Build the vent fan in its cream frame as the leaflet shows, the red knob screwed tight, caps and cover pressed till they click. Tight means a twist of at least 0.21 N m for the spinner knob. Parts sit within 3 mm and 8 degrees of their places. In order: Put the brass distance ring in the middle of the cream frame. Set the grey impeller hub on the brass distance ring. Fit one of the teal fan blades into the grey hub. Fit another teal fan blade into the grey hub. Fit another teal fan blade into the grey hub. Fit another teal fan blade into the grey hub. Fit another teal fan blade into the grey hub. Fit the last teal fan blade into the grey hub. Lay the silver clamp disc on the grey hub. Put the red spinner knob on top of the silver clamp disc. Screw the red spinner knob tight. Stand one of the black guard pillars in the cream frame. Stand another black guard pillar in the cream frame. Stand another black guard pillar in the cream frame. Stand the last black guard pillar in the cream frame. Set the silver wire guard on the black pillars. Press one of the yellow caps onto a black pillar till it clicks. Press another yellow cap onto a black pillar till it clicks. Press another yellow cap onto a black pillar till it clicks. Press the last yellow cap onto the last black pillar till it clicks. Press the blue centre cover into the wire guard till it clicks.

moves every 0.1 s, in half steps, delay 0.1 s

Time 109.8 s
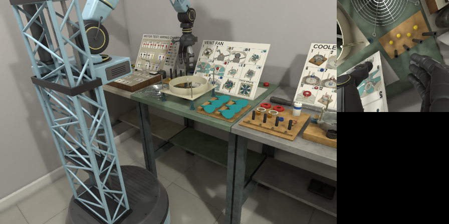C527 R528597618499600499477501597090t500437676i530552678m500551678r470551678e475440566

R506572600503472499500t500510500i500496500m500498500r500498500
R515576588504470497500t500499500i500499500m500498500r500498500
R517568567504474497500t500503500i500496500m500496500r500496500
R518550545503480499500i500499500m500499500r500499500
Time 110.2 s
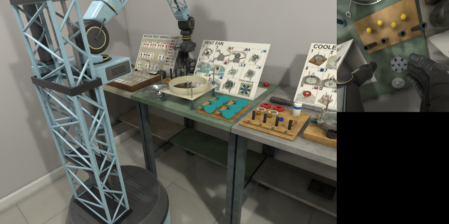C527 R529611639499600499458500591078t500446676i530548678m500548678r470548678e482455579

R512526520501488498500t500502500
R507508504t500506500i500498500m500498500r500498500
Rt500502500i500501500m500501500r500501500
R501498498t500502500
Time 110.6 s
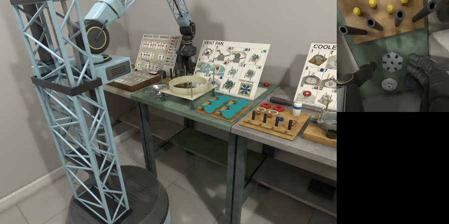C527 R531618645500600499449500586074t500448676i530547678m500546678r470546678e486462584

hold
hold
R502518497
R503536495
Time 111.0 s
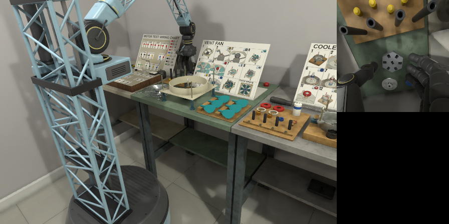C527 R531618645500600500449500586073t500450676i530547678m500547678r470547678e486462583

R503542495
R501532498
R500516500
hold
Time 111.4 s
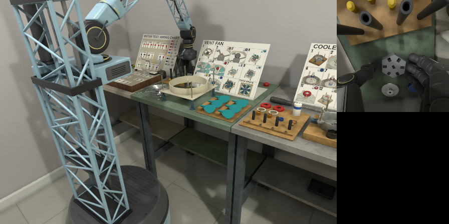C527 R532625644500600500449500586074t500450676i530547678m500547678r470547678e488466585

hold
R499500497500498500500
hold
hold
Rt500502500i500498500m500498500r500498500
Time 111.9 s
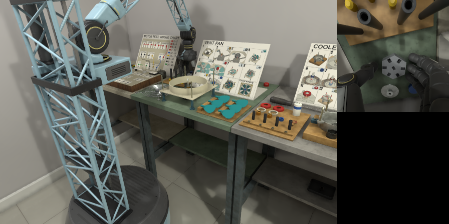C527 R532626644500600500448500586074t500450676i530547678m500547678r470547678e488467585

Rt500505500i500495500m500495500r500495500
Rt500508500i500491500m500491500r500491500
Rt500511500i500490500m500495500r500490500
Rt500505500i500495500m500495500r500495500
Rt500505500i500496500m500495500r500496500
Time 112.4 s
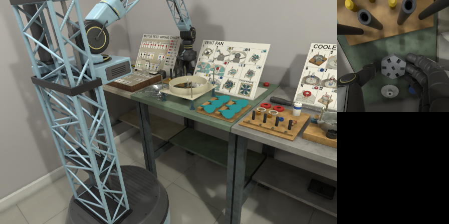C527 R532626644500600500448500586060t500457676i530540678m500541678r470540678e488467585

Rt500506498i500497499m500496499r500497499
Rt500515496i500493498m500492498r500493498
Rt500521494i500490498m500488498r500490498
Rt500517496i500493499m500488498r500493499
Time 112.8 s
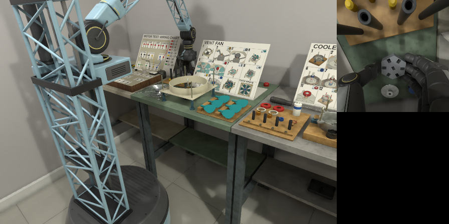C527 R532626644500600500448500586055t500462675i530534677m500540678r470535677e488467585

Rt500513497i500495500m500486498r500495500
Rt500509498i500498500m500487498r500499500
Rt500505499i500500501m500489498r500501500
R500498500t500502500i500502500m500491499r500504501
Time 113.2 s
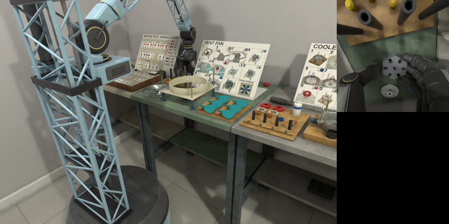C527 R532626644500600500448500586054t500464675i530530677m500542678r470529677e488467585

R501480498500502500500t500501500i500502500m500492499r500504501
R499458493500508500500t500501500i500503500
R494430469500524500500t500501500m500493499
R489412441500542500500t500502500m500492499
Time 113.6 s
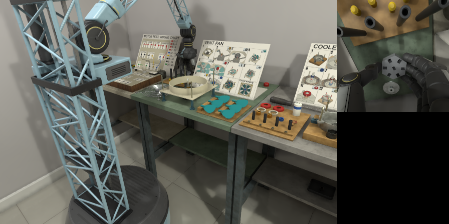C527 R532620643500600500452500588055t500462676i530533677m500541679r470533678e487464584

R487406417500556500500t500504500i500499501m500491499r500499500
R487408405500562500500t500506499i500499500
R487414396499564502500
R489418393499562502500t500506499m500493499
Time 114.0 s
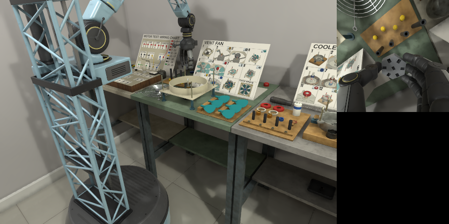C527 R529602626501600501489499599055t500461676i530533678m500540679r470533678e478447573

R490426387497562501500t500504499m500494499
R492434383497564501500t500503499i500501500r500501500
R493448377497566501500
R493462370499568502500
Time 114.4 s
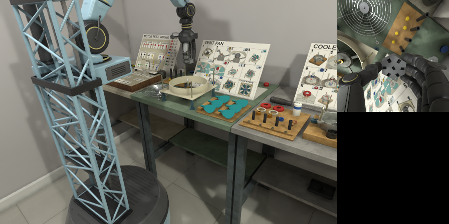C527 R527587603501600501533499594055t500461676i530533677m500540679r470533678e466432560

R491484369499568502500t500504500m500493499
R487500367499568502500t500506499i500499500m500492499r500499500
R485514368496566503500t500507499
R484518369497564501500t500506499
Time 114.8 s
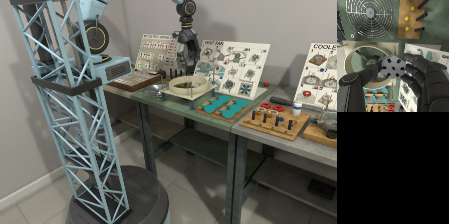C527 R525585576500600501574499568055t500461676i530533677m500540679r470533678e460424549

R484522381497560501500t500505499m500493499
R485524395497554501500t500504499i500501500
R490530432497536501500t500503500m500494499r500501500
R495534468498518499500t500502500
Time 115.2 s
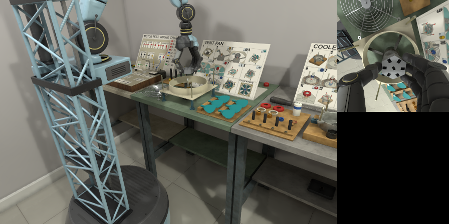C527 R522590553500600500594500533055t500461676i530533677m500540679r470532678e460422543

R499524490
Rr500501500
R498500499500500500500t500504499m500494499
hold
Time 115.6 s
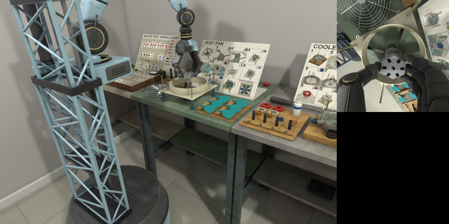C527 R521594550500600500596500529056t500461676i530533677m500540679r470533678e464424543

Rm500493499
Rt500504499r500499500
R502500501500498500500t500505499
R503502504
R503506502
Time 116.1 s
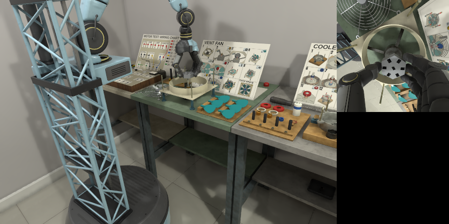C527 R521594550500600500596500529055t500461676i530533677m500540679r470533678e464424543

R502508501
R500510500t500504499
R499512502m500494499
R500514500
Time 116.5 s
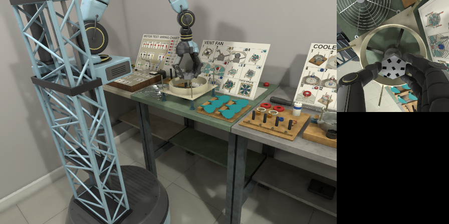C527 R522596550500600500596500529055t500461676i530533677m500540679r470533678e465425544

R500516500m500493498
R498520499
R498524499m500493499
R498526499t500505499i500499500m500492499
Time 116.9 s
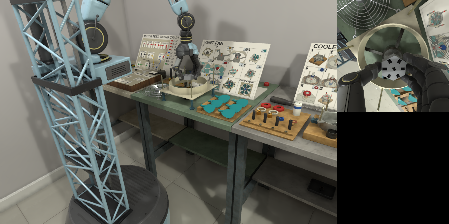C527 R521599551500600500596500529055t500462676i530533677m500540678r470533678e468427545

R500522500t500506499m500491499r500499500
R500518500t500507499
R500514500i500499500m500496500
R501512498t500497501i500503501m500503501r500503501
